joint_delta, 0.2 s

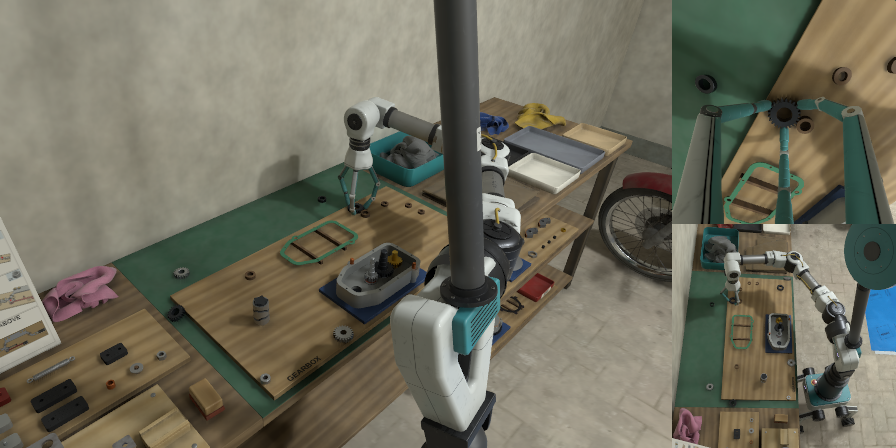R joints 107 70 -87 75 -91 97 12, 598 -497 26, 0 0 -100, -99 13 0, 44, tips 0 -28 199, 25 15 199, -25 15 199. Torso joints 183. Base. Camera -138 632 872, 48 -67 -56, -80 -60 3

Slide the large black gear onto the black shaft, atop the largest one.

R501501501502500501501485t500518495i475484491m524486492 B500500500
